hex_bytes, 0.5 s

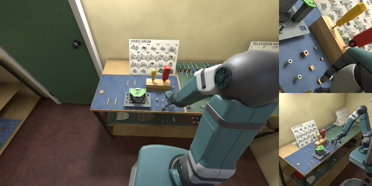R 206 667 424, 18 98 5, -19 -1 98, 5, tips 15 32 124, 15 62 126, 6 43 74. Base. Head 10 53. Camera 729, 0 80 60, 100 0 0

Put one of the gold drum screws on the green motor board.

7947BE8687F37B57F3F0A800800800800800800800800800800800800800800
